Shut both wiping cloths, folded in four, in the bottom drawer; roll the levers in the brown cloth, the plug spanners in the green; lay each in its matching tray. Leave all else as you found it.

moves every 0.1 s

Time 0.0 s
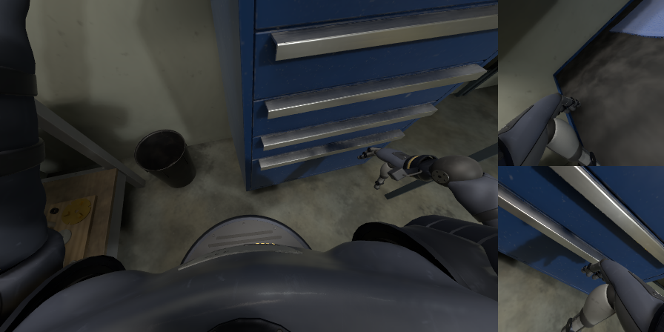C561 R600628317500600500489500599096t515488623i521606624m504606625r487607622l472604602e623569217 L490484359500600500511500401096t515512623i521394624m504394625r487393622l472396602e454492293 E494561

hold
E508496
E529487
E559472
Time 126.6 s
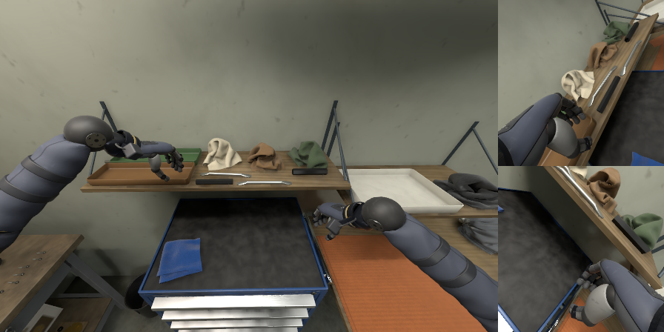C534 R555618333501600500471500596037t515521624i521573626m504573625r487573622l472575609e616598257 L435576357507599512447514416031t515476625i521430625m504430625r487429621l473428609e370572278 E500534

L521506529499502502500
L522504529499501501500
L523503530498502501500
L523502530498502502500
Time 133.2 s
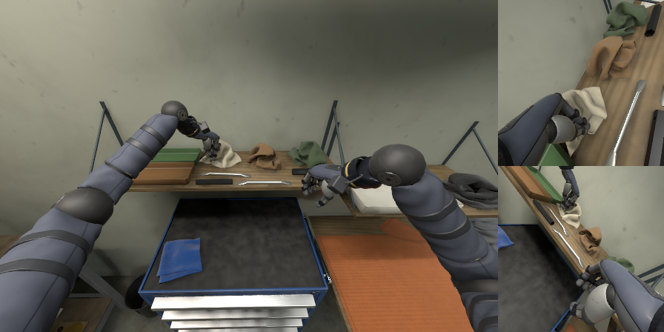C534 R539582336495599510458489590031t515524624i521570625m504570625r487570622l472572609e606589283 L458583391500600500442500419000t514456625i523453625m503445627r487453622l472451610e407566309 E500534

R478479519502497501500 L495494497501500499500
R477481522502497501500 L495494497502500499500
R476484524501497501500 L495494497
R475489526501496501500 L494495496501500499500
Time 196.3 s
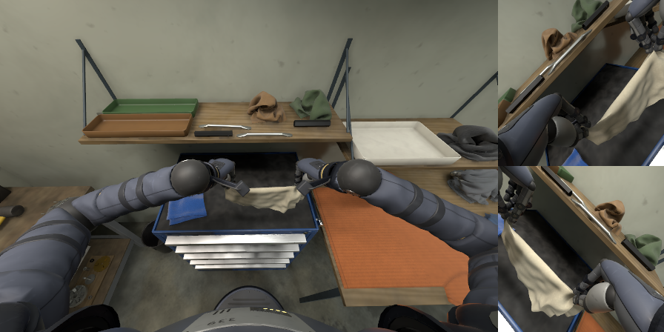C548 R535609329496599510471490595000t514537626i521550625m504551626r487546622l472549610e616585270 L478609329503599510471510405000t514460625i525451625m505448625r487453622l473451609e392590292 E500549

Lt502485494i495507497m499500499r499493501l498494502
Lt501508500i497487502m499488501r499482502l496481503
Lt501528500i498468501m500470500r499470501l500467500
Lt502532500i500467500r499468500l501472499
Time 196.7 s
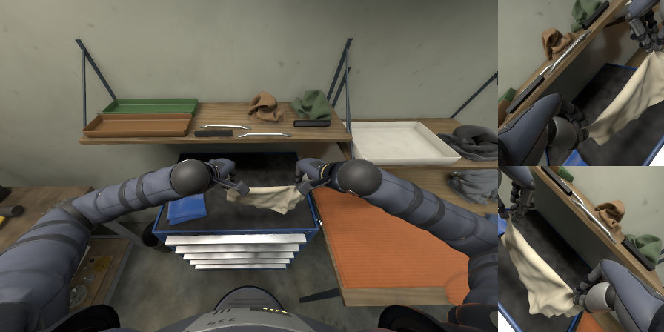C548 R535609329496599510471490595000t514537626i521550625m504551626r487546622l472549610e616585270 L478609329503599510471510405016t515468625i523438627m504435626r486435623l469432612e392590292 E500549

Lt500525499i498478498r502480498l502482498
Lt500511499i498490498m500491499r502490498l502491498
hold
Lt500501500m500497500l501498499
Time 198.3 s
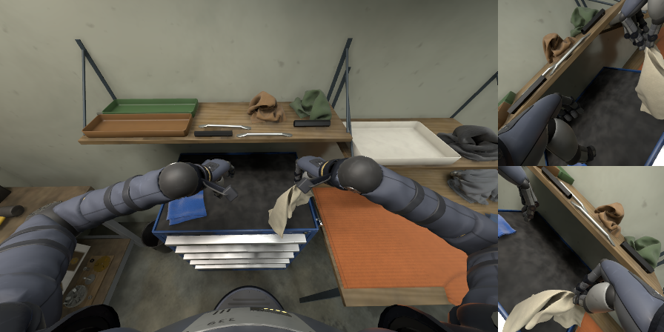C548 R534607329496599510470490595000t514537626i521550625m504551626r487546622l472549610e616584272 L474609329506599513463514408063t515492624i521414625m504414625r488414621l473412609e385588287 E500549

R497491501 L486499498504510497500
R497491501500498500500 L486500499504511497500
R498491501500498500500 L487501499505511497500
R498490501 L488501500505510497500
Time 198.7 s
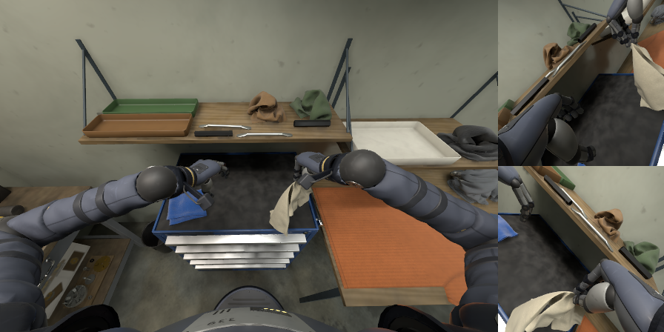C548 R533603330496599510467489594000t514537626i521550625m504551626r487546622l472549610e615583274 L468609328512598518449522417063t515492624i521414625m504414625r488414621l473412609e374584276 E500549

R497490501501498500500 L490500499504510497500
R497491501 L491500500504510497500
R498491502501498500500 L492501500505510497500
R497491502 L492502501505509495500
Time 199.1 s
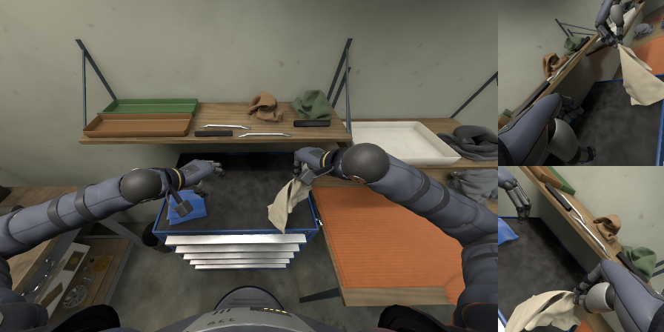C548 R532599331496599511465488593000t514537626i521550625m504551626r487546622l472549610e614582276 L465609328519595523439530427063t515492624i521414625m504414625r488414621l473412609e367578268 E500549

R497491501500498500500 L493503501505509494500
R497491501 L493505501505508493500
R497491501500498501500 L494507502505508493500
R497490501501498501500 L494509503505508493500
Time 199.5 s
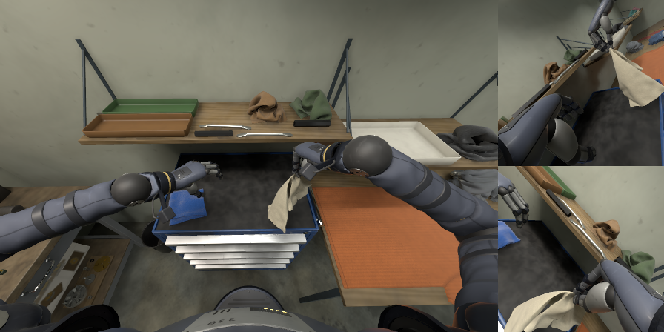C548 R531595331495599511462487592000t514537626i521550625m504551626r487546622l472549610e613581278 L462611329531591526433541438063t515492624i521414625m504414625r488414621l473412609e362573261 E500549

R497490501501498500500 L494510504505508493500
R497491501 L495511505505508494500
R497492501500499500500 L497511505505508494500
R497493501500499500500 L497511506504505496500e501498504
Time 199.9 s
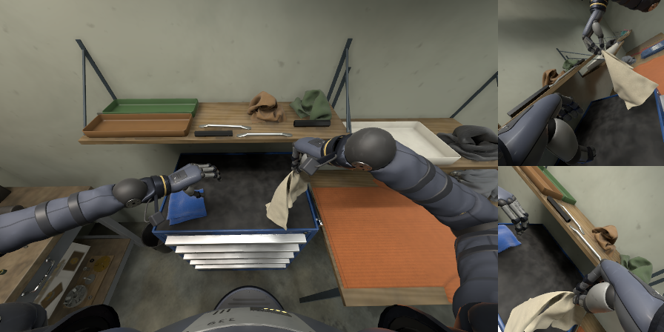C548 R529591332495599512460487591000t514537626i521550625m504551626r487546622l472549610e612580281 L461615331543586528431552449063t515492624i521414625m504414625r488414621l473412609e361569260 E500549

R498495501501499500500 L498509506503503497500e503518494
R499496500501499500500 L499507502502504497500e505530487
R499495500e501496502 L498505502502504497500
R499495500500499500500 L498506502503504497500
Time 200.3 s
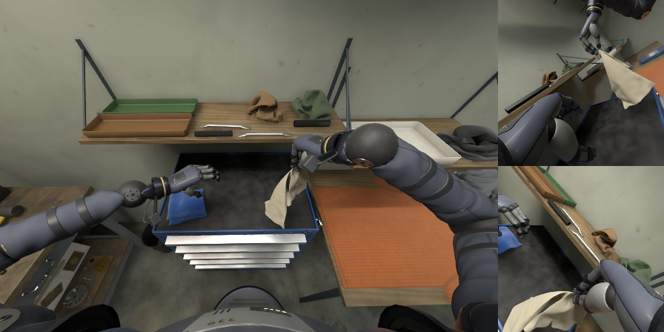C548 R529589332495599513459486590000t514537626i521550625m504551626r487546622l472549610e611579282 L460619333548583529431556455063t515492624i521414625m504414625r488414621l473412609e362578257 E500549

R498495501 L499509505504506496500
R498494501500499501500 L499512506504506495500
R498494501 L499511505503505495500
R499496500501499500500 L499508504503504497500
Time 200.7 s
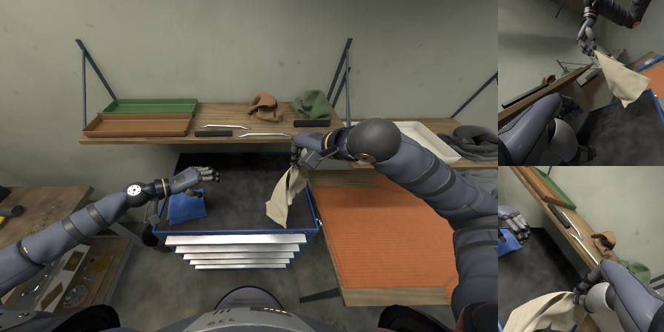C548 R528587332494599513458486590000t514537626i521550625m504551626r487546622l472549610e611578283 L460623335556577529432563463063t515492624i521414625m504414625r488414621l473412609e367590253 E500549

L500504502
hold
R500500500 L500500499500500500500
hold
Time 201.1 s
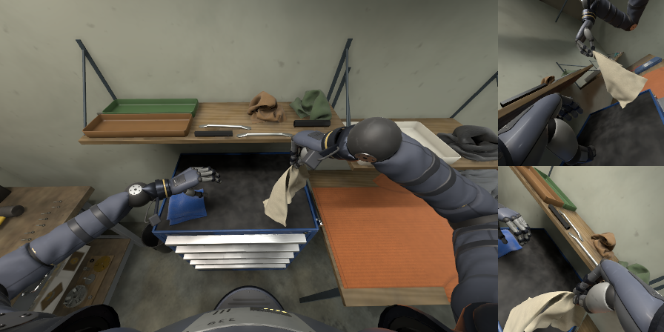C548 R528586332494599514457485589000t514537626i521550625m504551626r487546622l472549610e611578284 L460624336558576529432565465063t515492624i521414625m504414625r488414621l473412609e369593252 E500549

L500500500
hold
hold
hold
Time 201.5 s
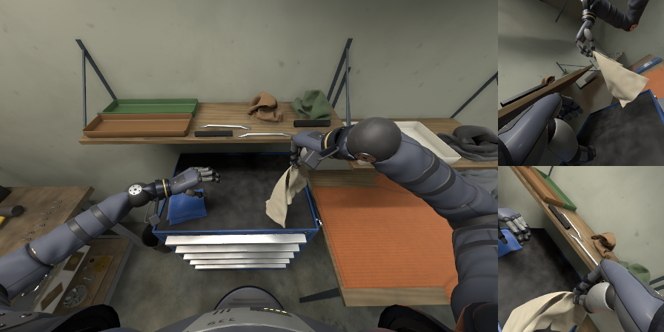C548 R528586332494599514457485589000t514537626i521550625m504551626r487546622l472549610e611578284 L460624336558576529432565465063t515492624i521414625m504414625r488414621l473412609e369593252 E500549

hold
hold
hold
hold
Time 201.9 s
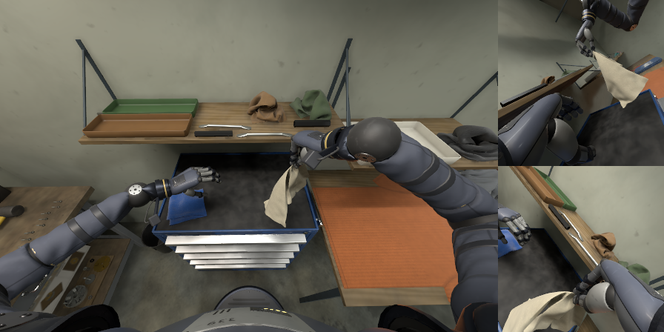C548 R528586332494599514457485589000t514537626i521550625m504551626r487546622l472549610e611578284 L460624336558576529432565465063t515492624i521414625m504414625r488414621l473412609e369593252 E500549

hold
hold
hold
R500499500500498500500 L501501499498499499500
R500499501500496500500 L503502499496498498500
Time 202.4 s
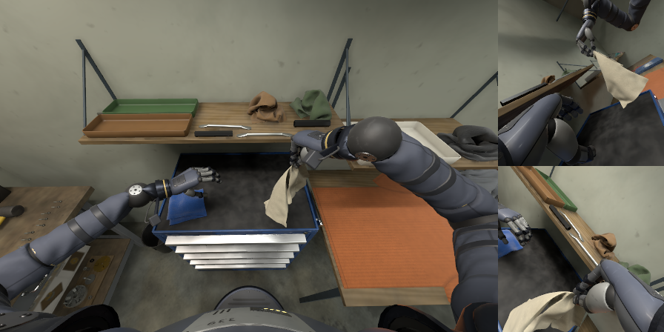C548 R528586333494599514455485588000t514537626i521550625m504551626r487546622l472549610e611578284 L460624335558576528433565463063t515492624i521414625m504414625r488414621l473412609e369593252 E500549

R500499501500495500500 L504503498494498497500
R499500501500494500500 L505503498493497496500
R499500501500493500500 L506504498492496495500
R498499502500492501500 L507504497491495494500
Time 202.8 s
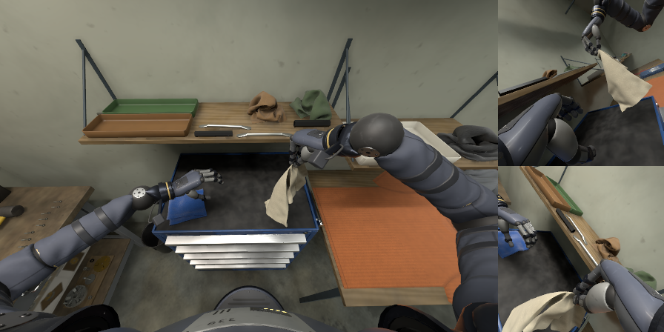C548 R527586333493599513447485584000t514537626i521550625m504551626r487546622l472549610e612578282 L462626334562575523439564453063t515492624i521414625m504414625r488414621l473412609e369593253 E500549

R498499502500491501500 L507504496490495494500
R499499502500491500500 L507504496490495495500e499497503
R499499502500492500500 L507504497491496495500e499497504
R499498502500492500500 L507504497491496495500
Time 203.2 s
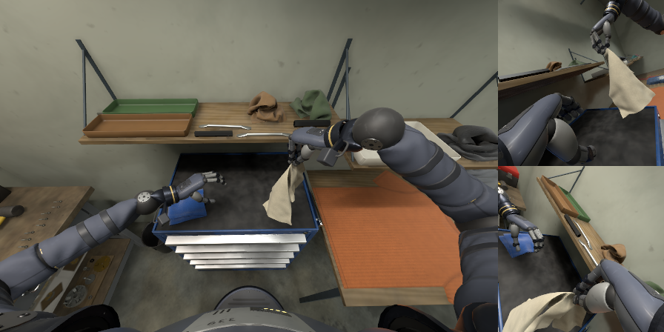C548 R526586334491599512437485576000t514538626i521550625m504551626r487546622l472549610e613577282 L466627333566573516448561440063t515492624i521414625m504414625r488414621l473412609e369593253 E500549

R499499501500491500500 L507505497490495495500
R499499501500491500500 L506504497490495495500
R498499501500492501500 L506504496491495494500
R498498502500492501500 L506504496491496494500
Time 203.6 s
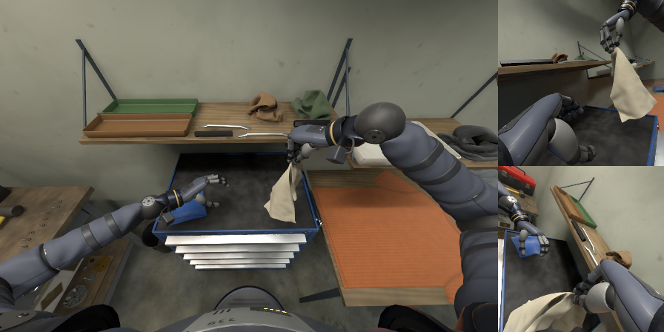C548 R526585335489599510428485567000t514538626i521550625m504551626r487546622l472549610e613577281 L469629331571569511458555428063t515492624i521414625m504414625r488414621l473412609e369593254 E500549

R499499502500491500500 L507505497491496495500
R499499503500491500500 L507505497490495495500
R499500503500491500500 L507505497490495495500
R499499502500492500500 L506504497491495495500
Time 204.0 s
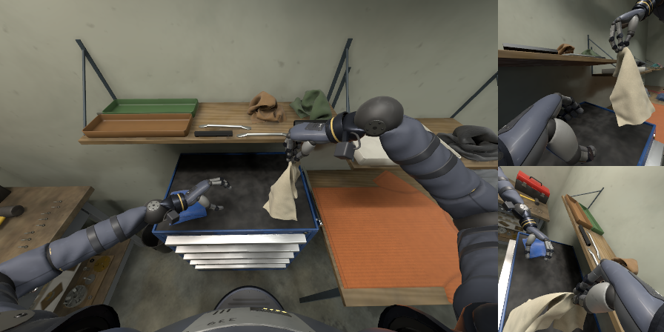C548 R525585336488599509419485557000t514538626i521550625m504551626r487546622l472549610e612577282 L472631330576565506467547418063t515492624i521414625m504414625r488414621l473412609e370593255 E500549

R498499501500492500500 L506504496491496494500
R498500501500492500500 L507505495490496494500
R498500501500491500500 L506506496490495495500
R499500502500491500500 L506505497491495495500
